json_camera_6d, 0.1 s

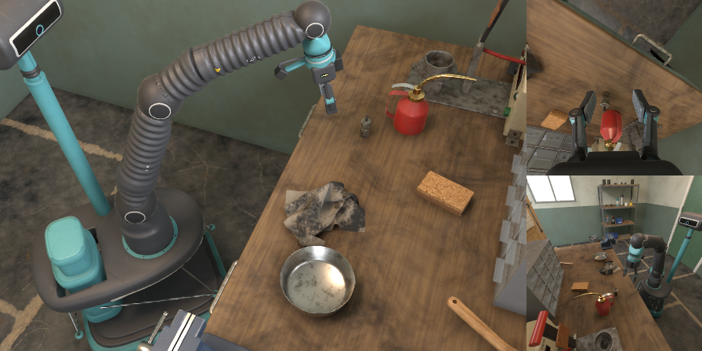R 157 -185 1245, 24 59 77, -14 -76 63, 60. Camera 1804, -5 -62 -78
{"arm": {"position": [0.157, -0.185, 1.245], "rotation": [-0.960, 0.261, 0.099, -0.143, -0.764, 0.629], "gripper": 0.060}}

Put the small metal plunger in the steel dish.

{"arm": {"position": [0.207, -0.182, 1.238], "rotation": [-0.954, 0.253, 0.162, -0.100, -0.776, 0.622], "gripper": 0.060}}
